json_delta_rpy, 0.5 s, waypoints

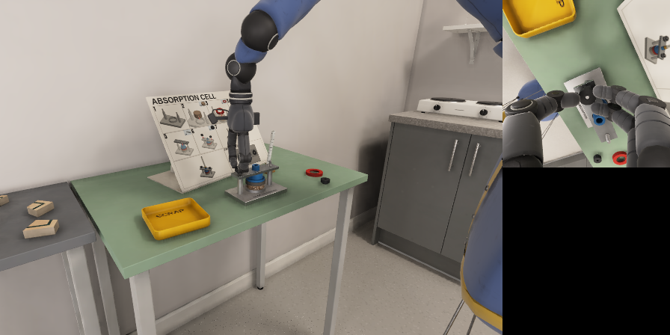R 697 81 88, 0 0 -100, 79 -61 0, 18, tips 0 -21 158, 15 20 161, -15 19 161. Base. Camera 169 646 359, 62 -71 -33, -75 -66 1

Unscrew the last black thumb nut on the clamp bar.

{"arm": {"position": {"x": 0.8, "y": -0.2, "z": -0.1}, "rotation": {"roll": 0.1, "pitch": 0.2, "yaw": -11.0}, "grip": 0.17, "thumb": {"thumb_x": 0.0, "thumb_y": -4.9, "thumb_z": 0.0}, "index": {"index_x": 0.0, "index_y": 4.2, "index_z": 0.0}, "middle": {"middle_x": 0.0, "middle_y": 4.2, "middle_z": 0.0}}, "base": {"forward": 0.0, "left": 0.1, "turn_left": 0.0}}
